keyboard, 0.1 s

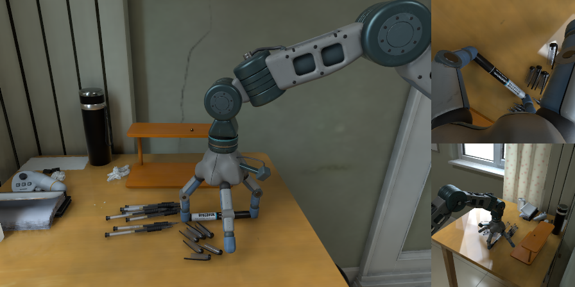R 23 405 556, 1 100 0, -99 1 -12, 132, tips 0 -75 158, 126 0 136, 0 76 158, -126 0 136. Camera 422, 1 39 92, 100 -3 0

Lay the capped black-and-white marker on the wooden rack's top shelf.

> r15 w3 i1 x15
